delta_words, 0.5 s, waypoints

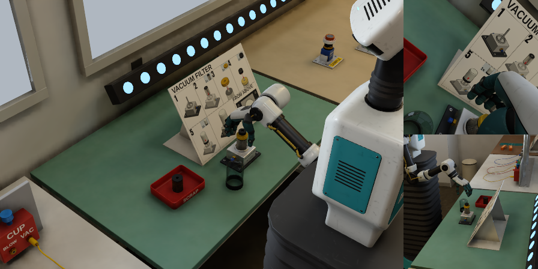R 122 997 1244, -1 100 1, -75 -1 66, 68, tips 15 5 125, 22 88 126, 4 88 125, -13 88 122, -28 91 109. Base. Camera 1161, 0 62 78, 100 0 0

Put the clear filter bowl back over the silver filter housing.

R left 13 down 18 near 46 ccw 39 close 1t500500500i500500500m500501501r500500500l500499500 B500500500
